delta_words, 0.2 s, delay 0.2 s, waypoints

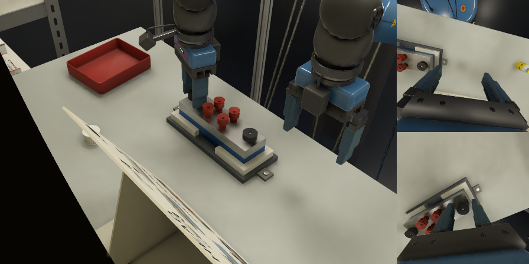R -3 535 708, 0 100 0, -37 0 93, 42. L 195 478 519, 0 100 0, 68 0 -73, 94. Base. Camera 608, 1 67 74, 100 -1 0

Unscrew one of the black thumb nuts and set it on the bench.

R right 0 cw 42 L down 1 B500500500
